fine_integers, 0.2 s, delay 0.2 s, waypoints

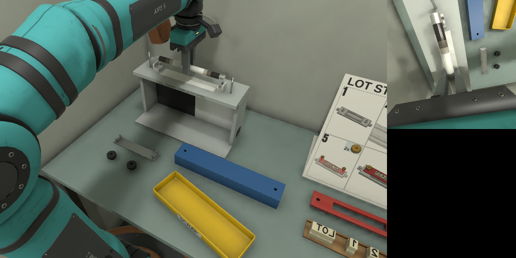R 507 -27 230, 0 0 -100, -99 15 0, 15. Camera -112 -262 627, 68 24 -69, 34 -94 2
50668,-2694,22970,20476,-23778,10,1472

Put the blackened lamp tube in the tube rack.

50677,-2640,23365,20573,-23754,46,937
